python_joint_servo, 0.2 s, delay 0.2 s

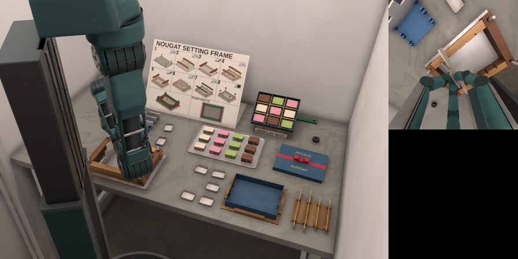R joints -109 -8 132 -19 -88 -156, 21 281 123, 1 0 -100, -18 -98 0, 1, tips 0 -7 152, 10 6 152, -7 4 152. Torso joints 796. Base. Camera 119 -835 1012, 13 77 -63, 99 -17 0
arm.servo_j([-1.904, -0.144, 2.302, -0.328, -1.528, -2.725])
arm.gripper.move(0.001)
arm.move_thumb(0.000, -0.007, 0.152)
arm.move_index(0.010, 0.006, 0.152)
arm.move_middle(-0.007, 0.004, 0.152)
torso.move(0.796)
base.move(0.000, 0.000, 0.000)

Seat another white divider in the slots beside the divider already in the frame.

arm.servo_j([-1.958, -0.262, 2.319, -0.252, -1.401, -2.790])
arm.gripper.move(0.000)
arm.move_thumb(0.000, -0.001, 0.149)
arm.move_index(0.001, 0.000, 0.147)
arm.move_middle(0.001, 0.000, 0.148)
